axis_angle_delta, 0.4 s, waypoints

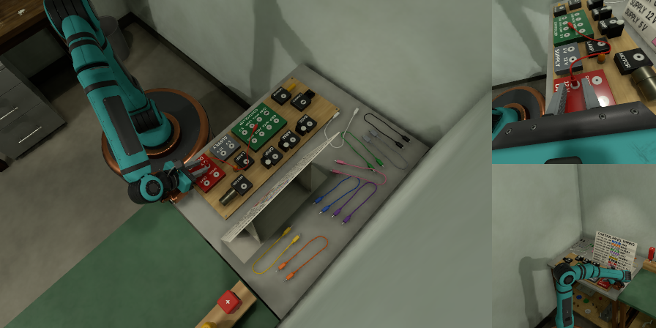R 556 79 55, -16 81 -56, 98 20 0, 30. Camera 1059 23 1019, -39 18 -90, 55 84 -7

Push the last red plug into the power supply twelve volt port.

position: 0.3 -1.5 2.1; rotation: -0.34 -0.33 -0.88 0.3; gripper: 3.3
